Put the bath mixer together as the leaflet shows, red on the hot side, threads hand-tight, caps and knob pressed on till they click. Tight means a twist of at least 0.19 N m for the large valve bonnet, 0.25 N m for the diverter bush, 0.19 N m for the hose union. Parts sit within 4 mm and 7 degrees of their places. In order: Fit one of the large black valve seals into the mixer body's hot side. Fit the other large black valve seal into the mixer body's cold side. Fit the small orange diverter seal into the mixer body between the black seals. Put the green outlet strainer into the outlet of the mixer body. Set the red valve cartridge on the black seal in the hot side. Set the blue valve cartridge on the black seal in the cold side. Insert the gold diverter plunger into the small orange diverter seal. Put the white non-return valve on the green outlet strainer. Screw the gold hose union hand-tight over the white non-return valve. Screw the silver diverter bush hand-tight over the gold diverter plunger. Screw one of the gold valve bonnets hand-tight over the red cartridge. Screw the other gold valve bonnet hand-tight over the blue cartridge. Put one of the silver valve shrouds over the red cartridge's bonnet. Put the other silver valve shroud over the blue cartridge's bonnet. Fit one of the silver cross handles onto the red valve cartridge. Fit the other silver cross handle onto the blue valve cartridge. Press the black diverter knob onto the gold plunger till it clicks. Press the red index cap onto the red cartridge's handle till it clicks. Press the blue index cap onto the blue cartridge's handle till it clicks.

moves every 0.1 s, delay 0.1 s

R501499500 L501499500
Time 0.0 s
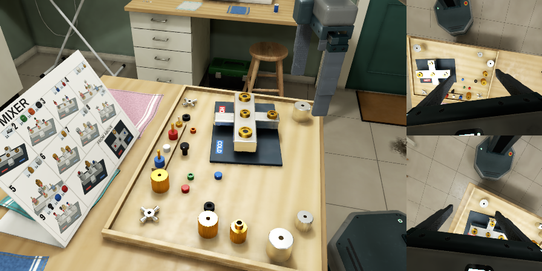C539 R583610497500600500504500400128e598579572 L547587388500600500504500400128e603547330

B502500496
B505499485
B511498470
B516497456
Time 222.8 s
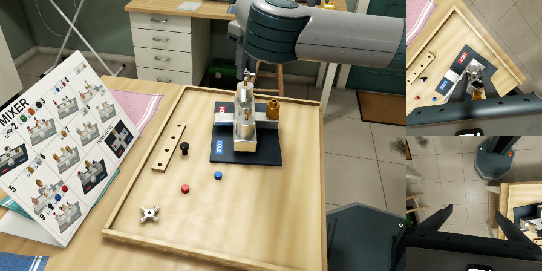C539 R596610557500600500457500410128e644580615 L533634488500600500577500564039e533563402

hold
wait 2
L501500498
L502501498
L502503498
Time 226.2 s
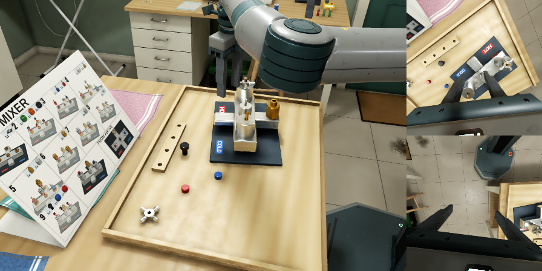C539 R596610557500600500457500410128e644580615 L513633454500600500556500583057e539565373

L459509433499483500500
L457511433499483501500
L456514433500483501500e513510473
L457517434500483501500e512509477
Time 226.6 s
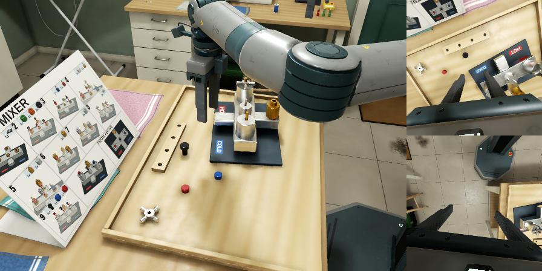C539 R596610557500600500457500410128e644580615 L499636434501600500540500592057e545569360

L459519434499483501500e509510483
L461520434499483501500e507512487
L462522435499483501500e505512491
L463526436499483501500e501512497
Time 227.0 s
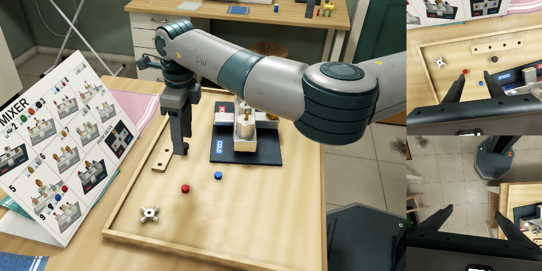C539 R596610557500600500457500410128e644580615 L484643410501600500520499598057e548572354

L464532439499483501500e497515503
L466538444499483501500e494518508
L474539458500487502500e494518509
L485537474499491502500
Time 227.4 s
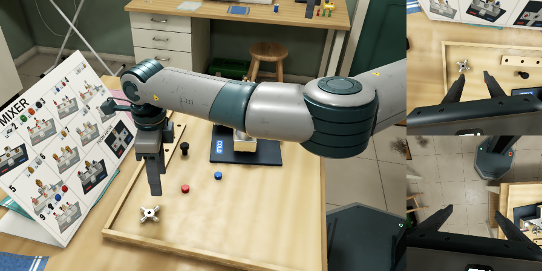C539 R596610557500600500457500410128e644580615 L470657387501600501498500600057e547578355

L494525489
L499512498499498501500
hold
L501499501
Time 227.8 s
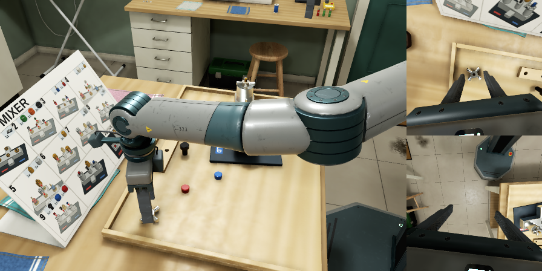C539 R596610557500600500457500410128e644580615 L468664384501600500493500600057e547581356

hold
hold
L501505500500501500500
L502511500500503500500
L502514499
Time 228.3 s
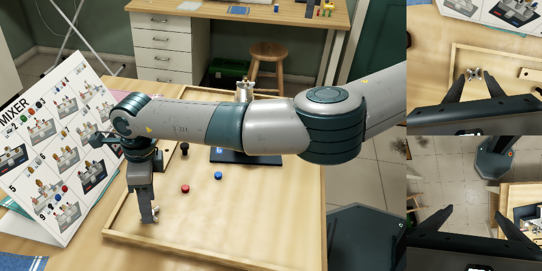C539 R596610557500600500457500410128e644580615 L468665384500600500494500600057e546582356

L501511499
L501506499
hold
L501499501
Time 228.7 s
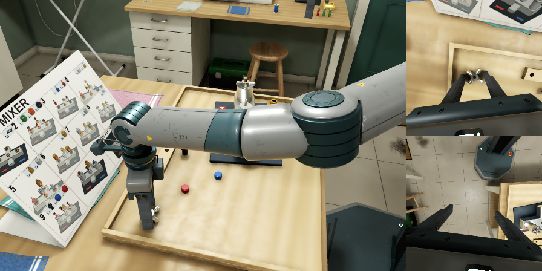C539 R596610557500600500457500410128e644580615 L468669384501600500496500600057e546583356

L501498501500500501467
L501499501
L501499501
hold
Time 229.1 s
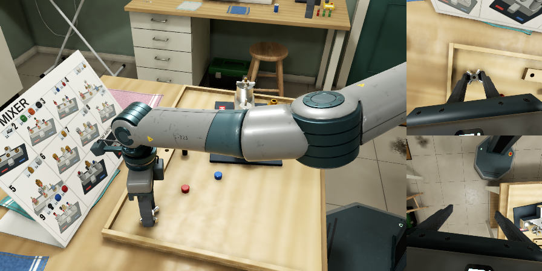C539 R596610557500600500457500410128e644580615 L467670384500600500496500600040e546583356

hold
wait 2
L505482503500498500500
L511466508500495500500
L523453519500491500500e508479485
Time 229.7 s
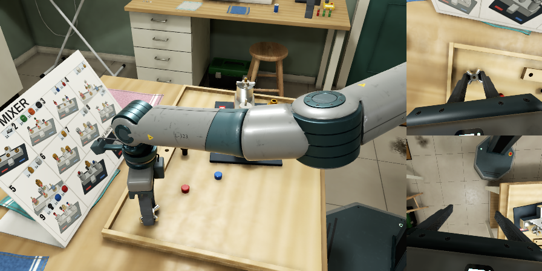C539 R596610557500600500457500410128e644580615 L468665385500600500494500600039e547581354

L537451531500488500500e511478483
L547454540500485499500e513480483
L552459546500484499500e510485487
L553465550501484499500e505488494
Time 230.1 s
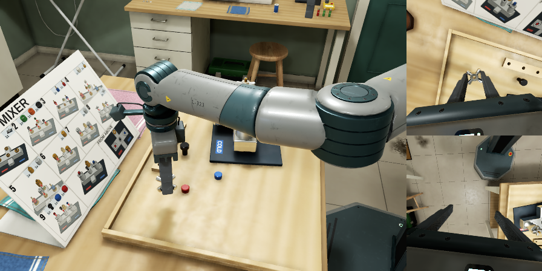C539 R596610557500600500457500410128e644580616 L483649397499600499477500597039e552574347

L552468554501484499500e500488501
L554472555501484498500e497489505
L556475555500484498500e494490509
L557478553500484499500e492489512
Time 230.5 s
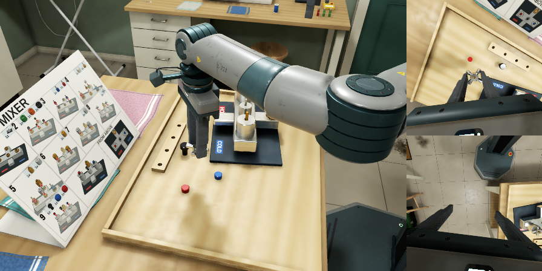C539 R596610557500600500457500410128e644580615 L501639416499600500459500591039e553570347

L557480552500484499500
L556483552500484499500
L554488552501485499500
L545496544501488499500
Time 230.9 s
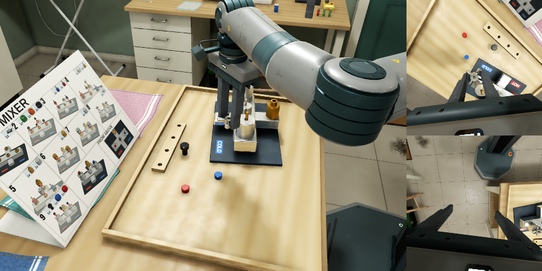C539 R596610557500600500457500410128e644580615 L523633435499600500440499580039e549567353

L533503533501492499500e487497522
L519505519e491499516
L509503509500498499500e495497509
Le497499505
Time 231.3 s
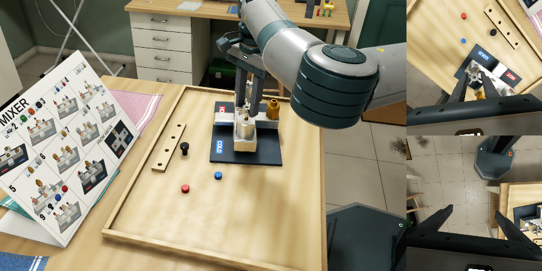C539 R596610557500600500457500410128e644580615 L529635442500600500436500577039e546566358

hold
hold
hold
L501500501
L501501501
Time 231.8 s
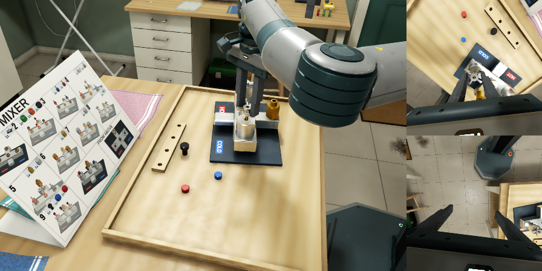C539 R596610557500600500457500410128e644580615 L529635442500600500436500577039e546565359

L502503501
L502505501
L502506501
L502506501
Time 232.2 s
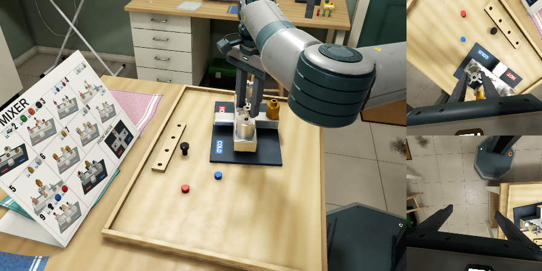C539 R596610557500600500457500410128e644580615 L529636442500600500436500577039e545566359

L501505501
L501505501
L500505500
L501505499
